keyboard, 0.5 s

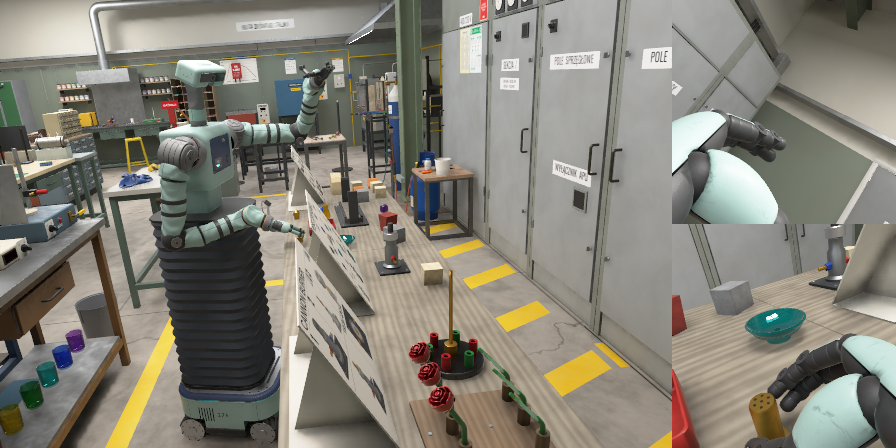R -192 589 1780, 61 58 55, 67 0 -74, 31, tips 13 17 104, 20 61 105, 5 61 105. L -70 -11 1842, -33 -9 -94, -90 33 29, 81, tips 13 10 103, 20 -89 104, 5 -89 105. Base. Camera 629, -2 30 95, 100 8 0

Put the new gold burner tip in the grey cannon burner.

R> x16 thumb 0 5 0 index 0 -8 0 middle 0 -8 0
